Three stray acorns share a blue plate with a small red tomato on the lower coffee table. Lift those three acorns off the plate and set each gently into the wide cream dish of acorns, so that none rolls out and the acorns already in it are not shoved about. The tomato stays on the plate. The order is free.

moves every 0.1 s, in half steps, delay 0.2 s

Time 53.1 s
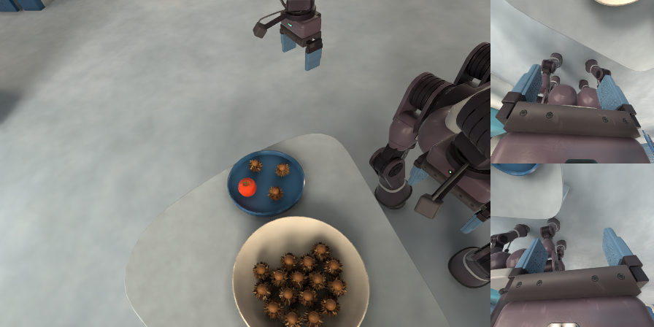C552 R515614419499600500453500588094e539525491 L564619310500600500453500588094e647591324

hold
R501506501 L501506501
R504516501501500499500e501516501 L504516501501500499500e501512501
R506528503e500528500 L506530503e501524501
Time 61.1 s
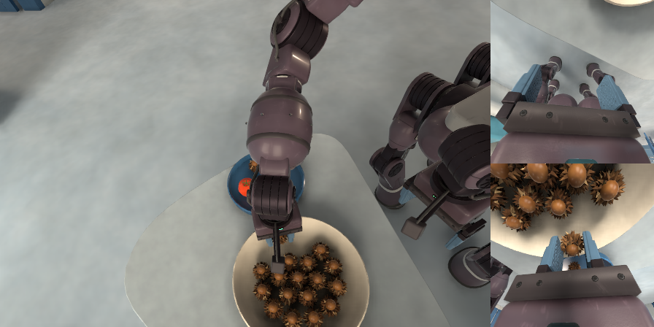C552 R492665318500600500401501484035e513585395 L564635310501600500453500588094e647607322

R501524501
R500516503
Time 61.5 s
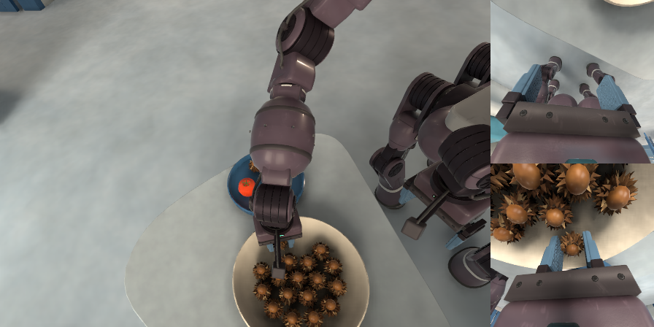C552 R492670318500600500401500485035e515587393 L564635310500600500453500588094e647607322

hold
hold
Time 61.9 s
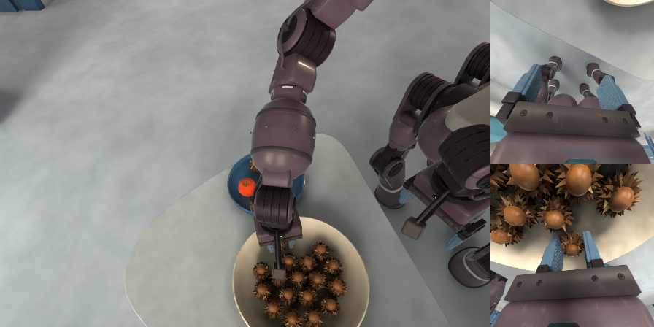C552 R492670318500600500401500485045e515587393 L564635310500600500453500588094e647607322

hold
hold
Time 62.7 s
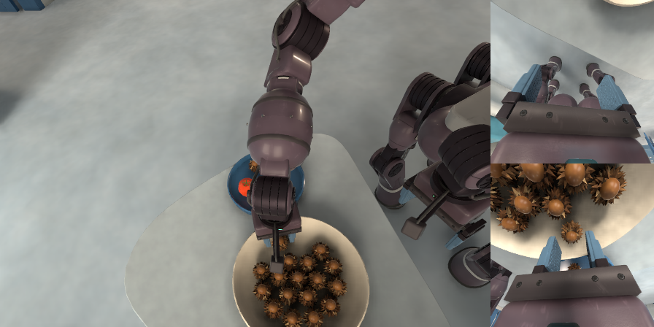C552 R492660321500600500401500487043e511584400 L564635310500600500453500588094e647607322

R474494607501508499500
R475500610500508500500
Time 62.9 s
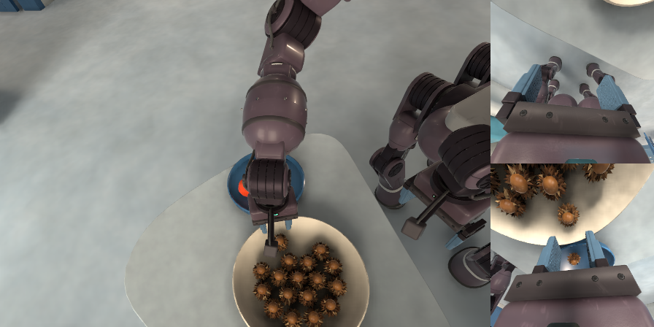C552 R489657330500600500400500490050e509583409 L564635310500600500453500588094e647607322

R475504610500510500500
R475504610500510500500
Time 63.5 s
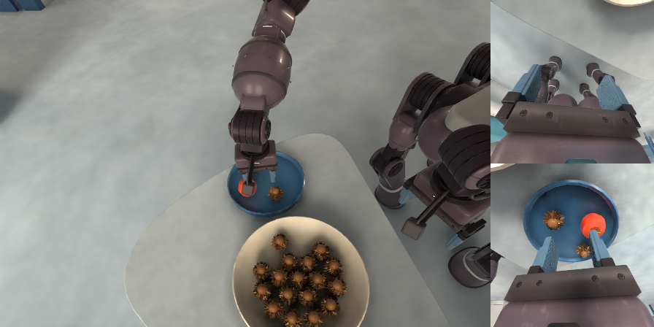C552 R481658363500600500400500500053e510577437 L564635310500600500453500588094e647607322

R487522559500508500500
R492520539500508500500
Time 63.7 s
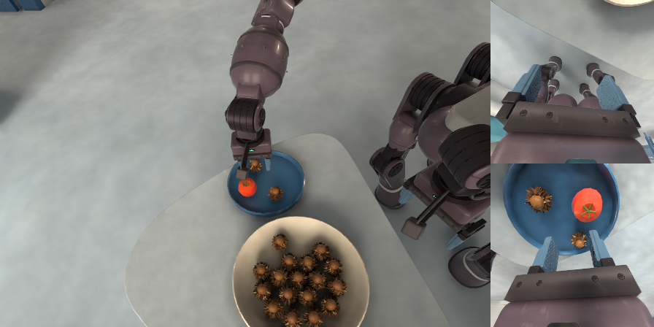C552 R479659372501600500400501503053e511575443 L564635310500600500453500588094e647607322

R496512519
hold
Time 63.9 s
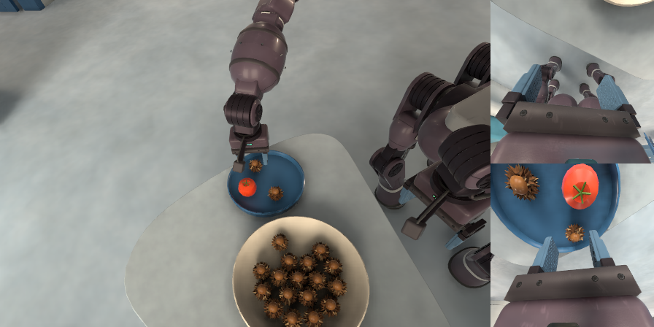C552 R478661377501600500400501506053e512575445 L564635310500600500453500588094e647607322

hold
hold
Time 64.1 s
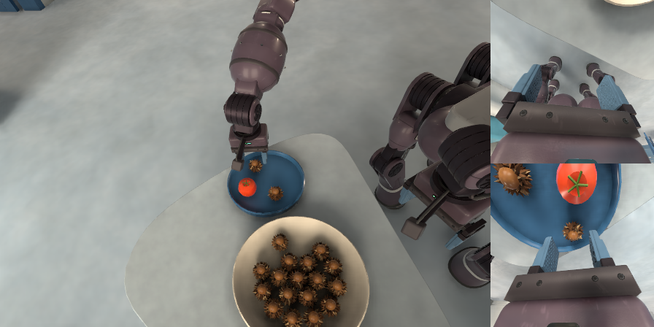C552 R478662377501600500400501507053e512575445 L564635310500600500453500588094e647607322

R500512500
R501524501
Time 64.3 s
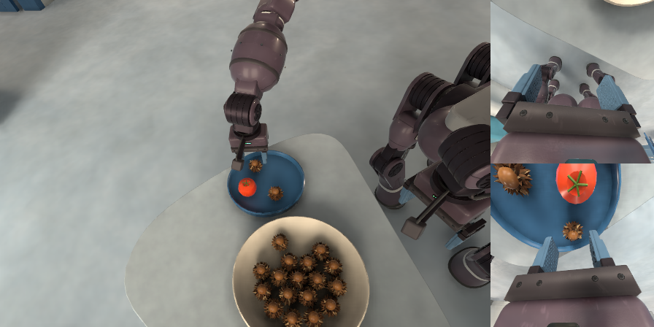C552 R478662377501600500400501507053e512575445 L564635310500600500453500588094e647607322

R501532501
R500534500
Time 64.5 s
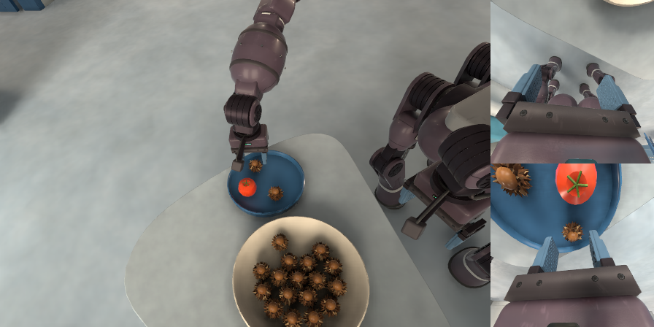C552 R478664377501600500400501507053e513576444 L564635310500600500453500588094e647607322

R501532499
R500528500
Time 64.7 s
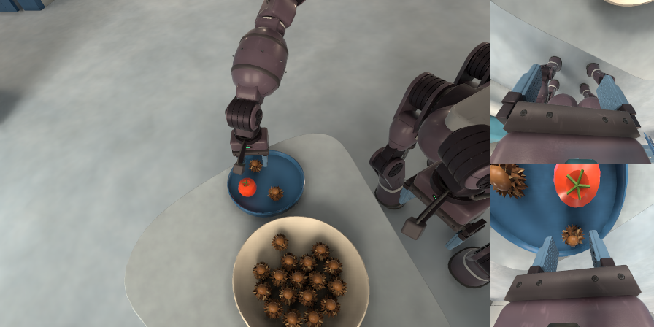C552 R478668378501600500400501507053e514578443 L564635310500600500453500588094e647607322

R500520500
R500512500
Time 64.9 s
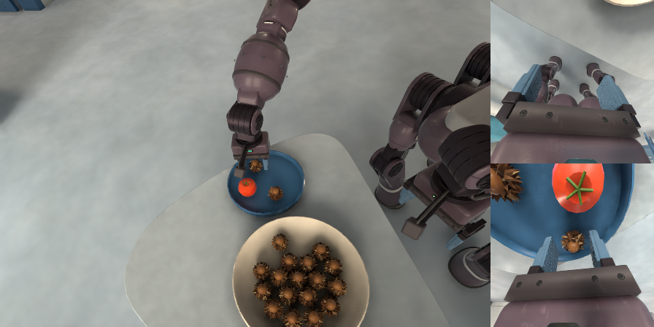C552 R478671378501600500400501507053e514579441 L564635310500600500453500588094e647607322

R500506500
hold
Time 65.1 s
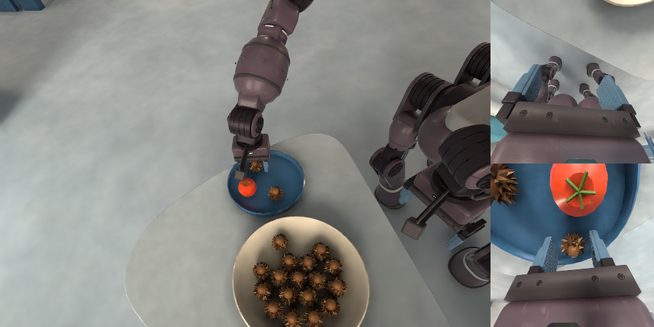C552 R478672378501600500400501507053e515580441 L564635310500600500453500588094e647607322

hold
R500500500500500500477
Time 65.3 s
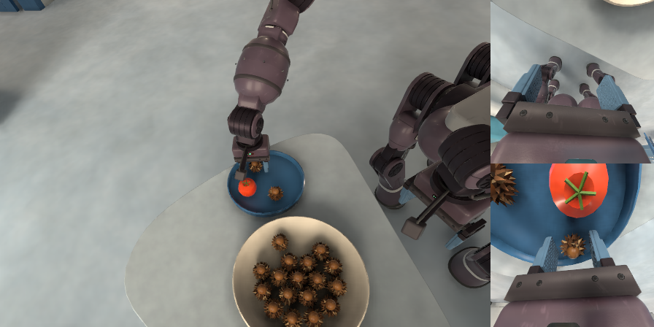C552 R478673378501600500400501507053e515580440 L564635310500600500453500588094e647607322

hold
hold
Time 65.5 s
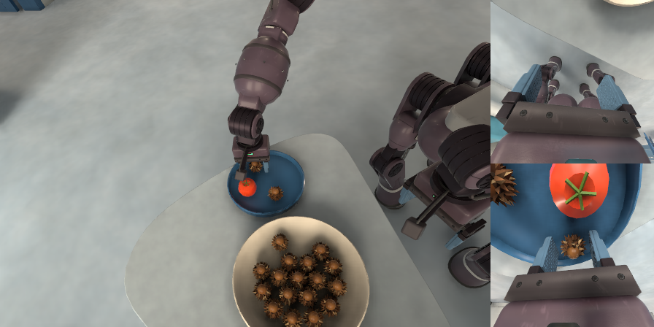C552 R478673378501600500400501507053e515580440 L564635310500600500453500588094e647607322

hold
hold
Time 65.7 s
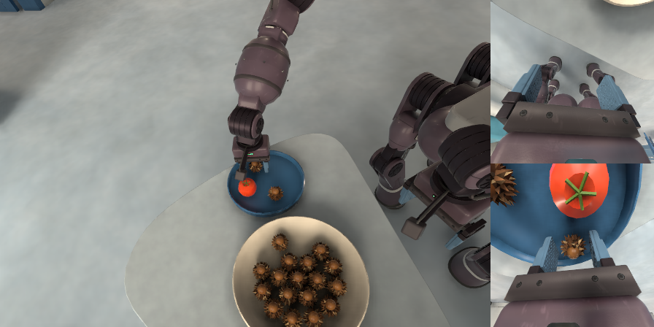C552 R478673378501600500400501507044e515580440 L564635310500600500453500588094e647607322

hold
R500496500
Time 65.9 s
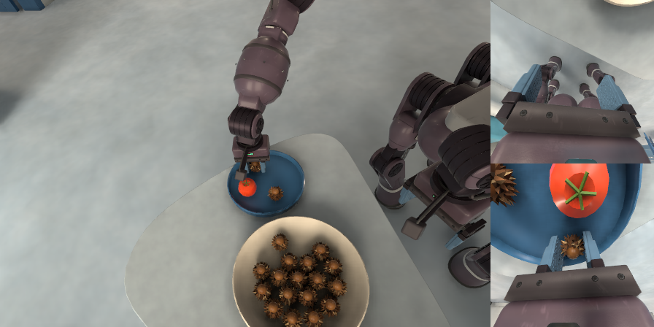C552 R478673378501600500400501507035e515580440 L564635310500600500453500588094e647607322

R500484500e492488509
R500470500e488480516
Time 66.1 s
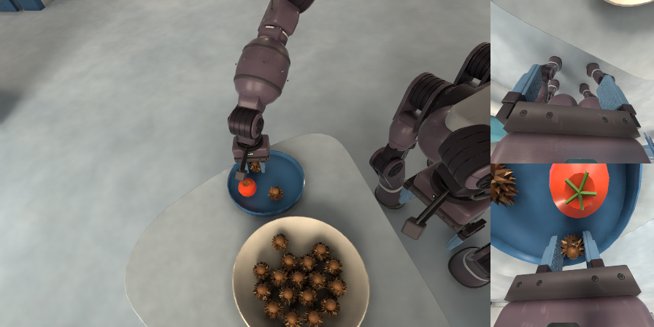C552 R478672378501600500400501507035e515580441 L564635310500600500453500588094e647607322

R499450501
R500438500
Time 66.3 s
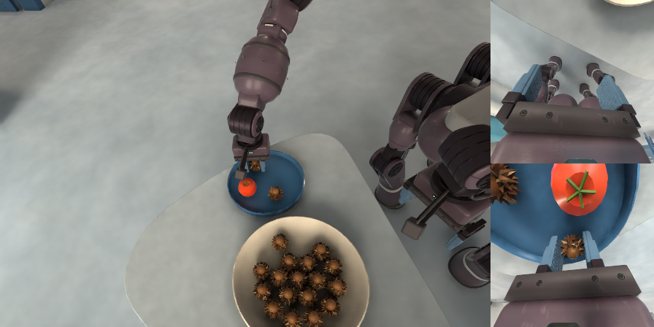C552 R478670378501600500400501507035e513578442 L564635310500600500453500588094e647608322

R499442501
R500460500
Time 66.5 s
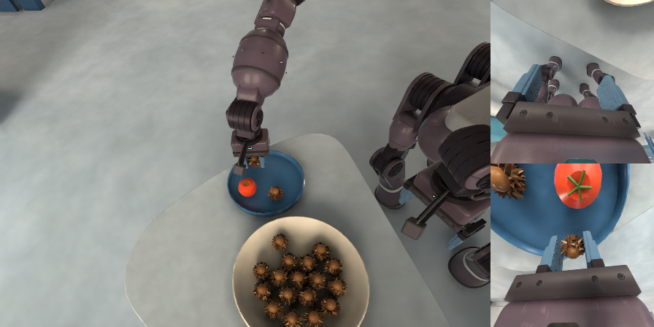C552 R478663378500600500400500507036e512575445 L564635310500600500453500588094e647608322

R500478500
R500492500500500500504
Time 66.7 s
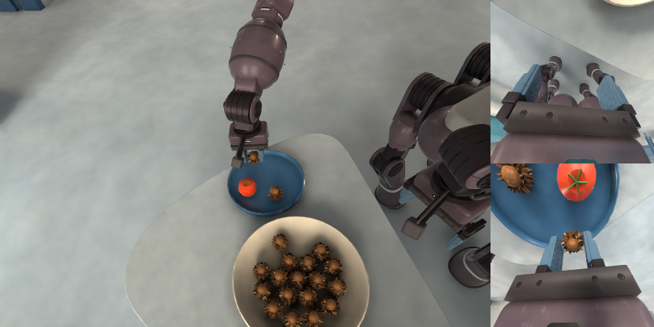C552 R478659378501600500400501507036e511573447 L564635310500600500453500588094e647608322

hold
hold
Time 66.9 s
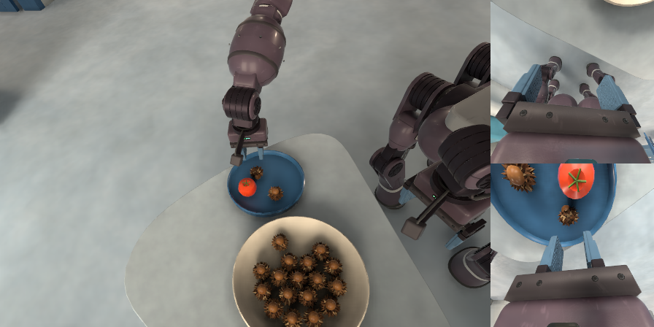C552 R478657378501600500400501507036e511572447 L564635310500600500453500588094e647608322

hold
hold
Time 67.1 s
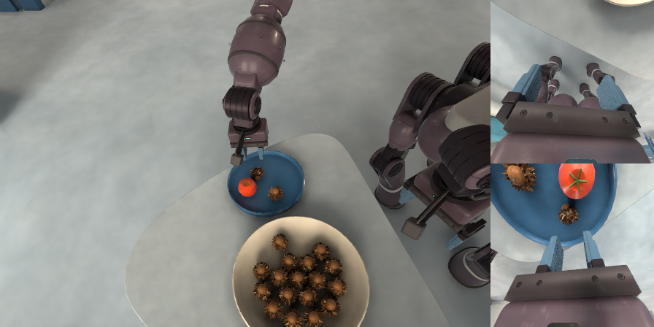C552 R478658378501600500400501507036e511572447 L564635310500600500453500588094e647608322

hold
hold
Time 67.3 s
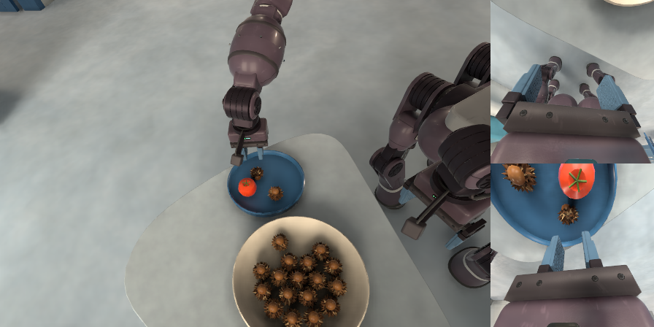C552 R478658378501600500400501507030e511572447 L564635310500600500453500588094e647608322

R500508489500502500523
R501516479
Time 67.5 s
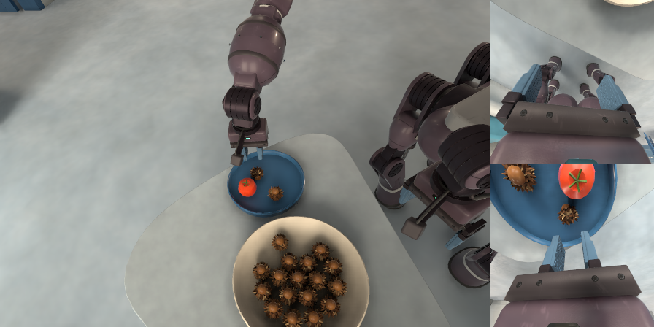C552 R478658378501600500400501507030e511572447 L564635310500600500453500588094e647608322

R503522473500502500500
R502520477
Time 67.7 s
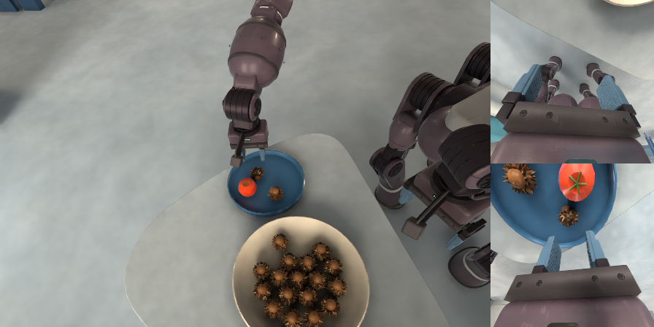C552 R478659375501600500400501508053e511574445 L564635310500600500453500588094e647608322

R502512486500502500500
R500504494
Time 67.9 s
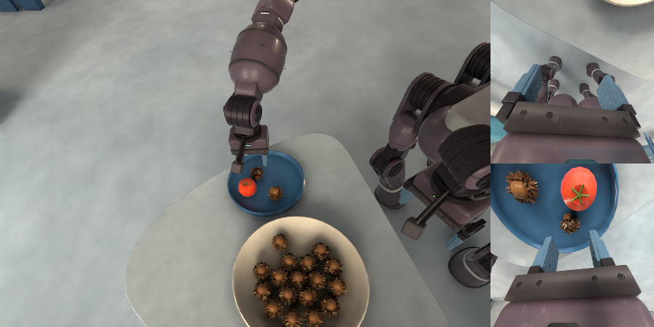C552 R479661373501600500400501508053e511576442 L564635310500600500453500588094e647608322

hold
R500500500
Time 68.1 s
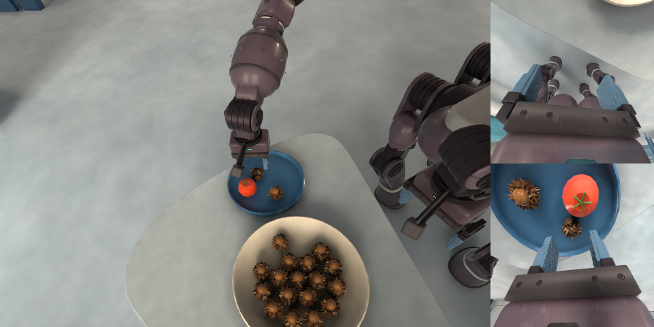C552 R479662372501600500400501509053e512576442 L564635310500600500453500588094e647608322

R500502500
R500512500
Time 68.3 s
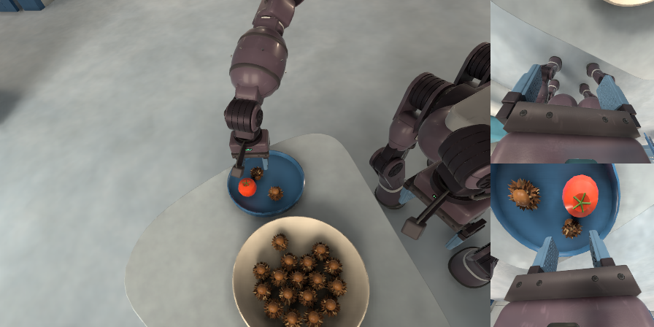C552 R479662372501600500400501509053e512576442 L564635310500600500453500588094e647608322

R501524499
R503534500
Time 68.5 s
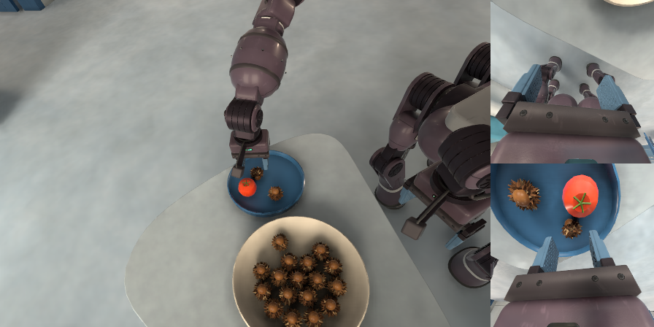C552 R479663372501600500400501509053e512576441 L564635310500600500453500588094e647608322

R503538500
R500536500
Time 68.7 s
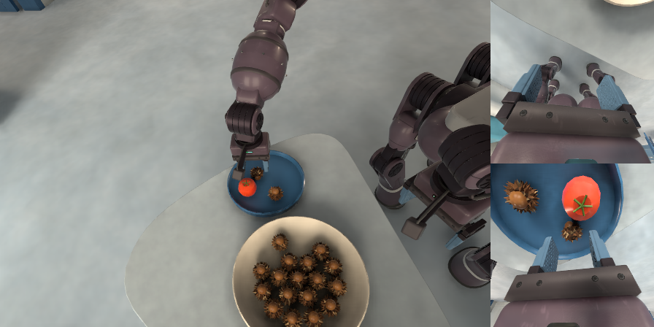C552 R479666372501600500400501509053e512578440 L564635310500600500453500588094e647608322

R500530500
R499520499
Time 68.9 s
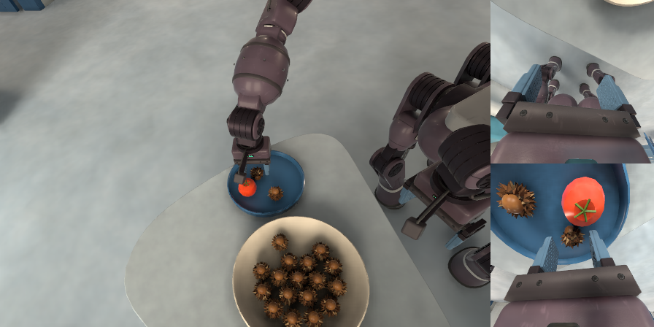C552 R479670372501600500400501509053e513580438 L564635310500600500453500588094e647608322

R500512500
R500506500
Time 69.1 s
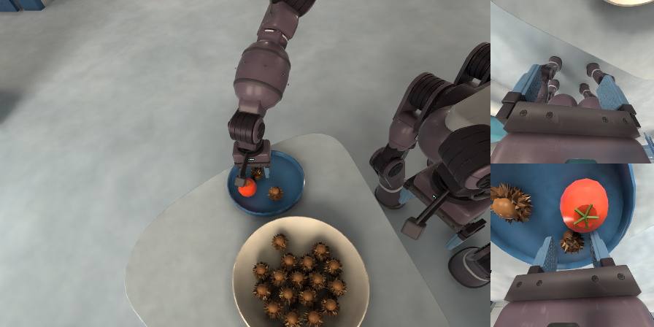C552 R479673372501600500400501509053e514581437 L564635310500600500453500588094e647608322

hold
hold
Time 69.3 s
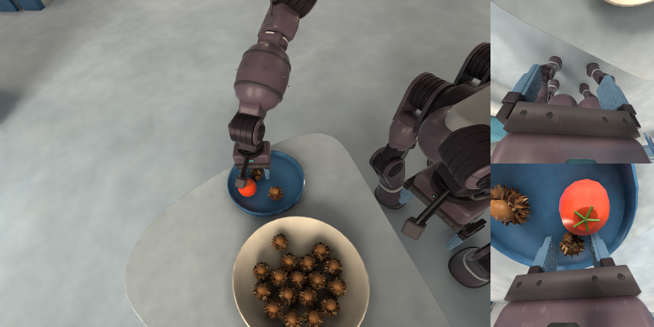C552 R479673372501600500400501509053e514581436 L564635310500600500453500588094e647608322

R500500500500500500474
hold
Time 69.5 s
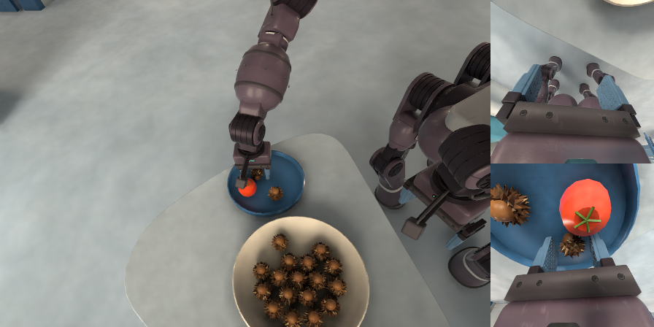C552 R479673372501600500400501509053e514581436 L564635310500600500453500588094e647608322

hold
hold
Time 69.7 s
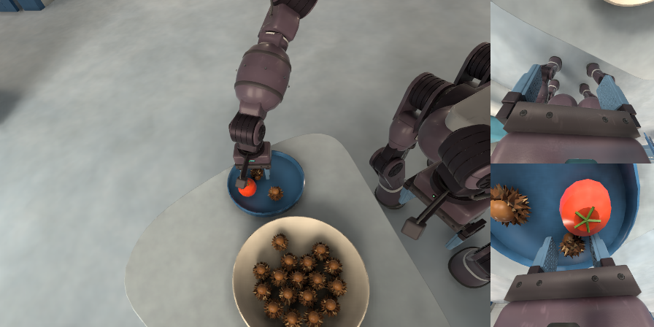C552 R479673372501600500400501509053e514581436 L564635310500600500453500588094e647608322

hold
hold
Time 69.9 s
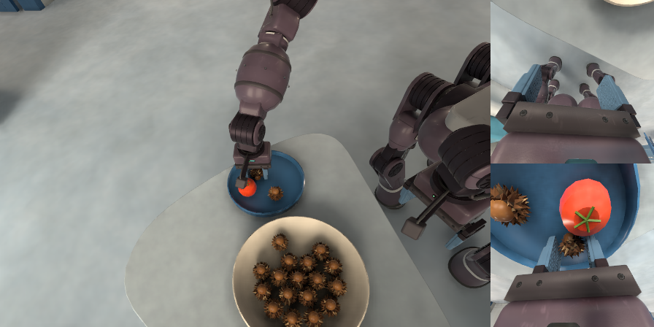C552 R479673372501600500400501509036e514581436 L564635310500600500453500588094e647608322

R500498500
R500486500
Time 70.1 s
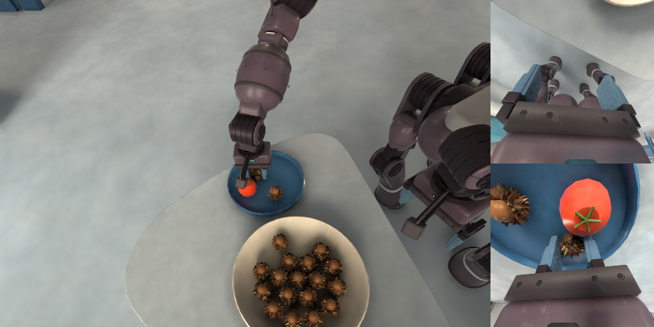C552 R479673372501600500400501509036e514581436 L564635310500600500453500588094e647608322

R500468500
R499448501
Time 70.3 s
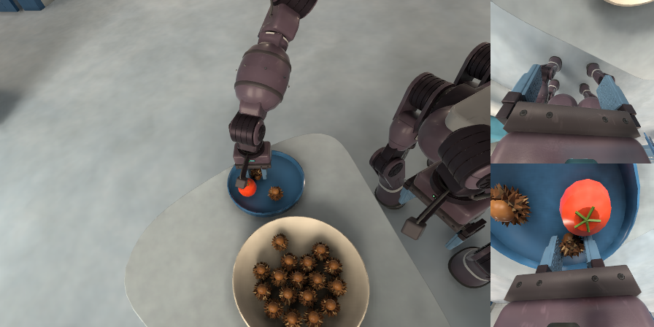C552 R479672372501600500400501509036e514581437 L564635310500600500453500588094e647608322

R499438501
R500444500
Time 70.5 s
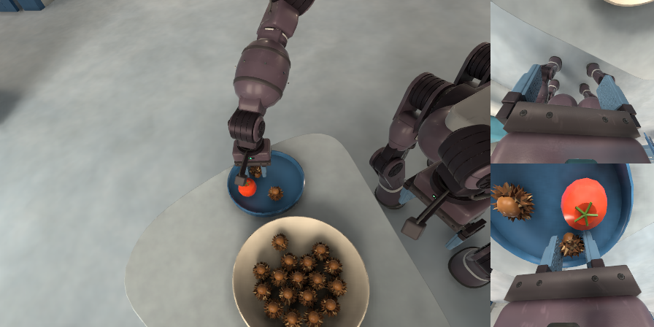C552 R479667372500600500400500509036e513579439 L564635310500600500453500588094e647608322

R500460500
R500478500
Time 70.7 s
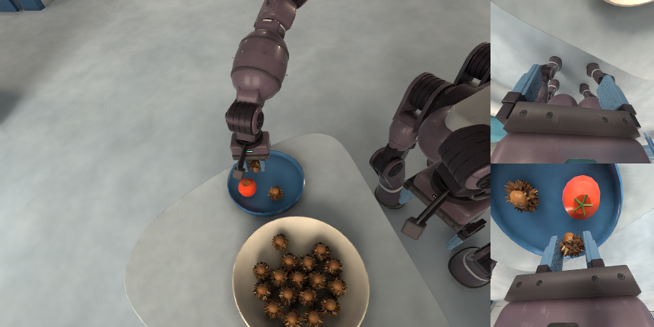C552 R479661372501600500400501509036e512576442 L564635310500600500453500588094e647608322

hold
hold
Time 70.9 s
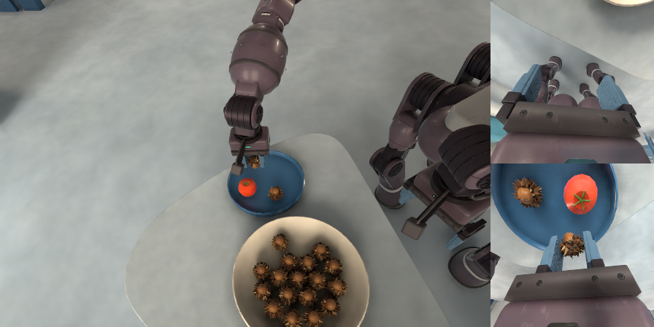C552 R479658372501600500400501509036e511575443 L564635310500600500453500588094e647608322

hold
R501494484500508500500
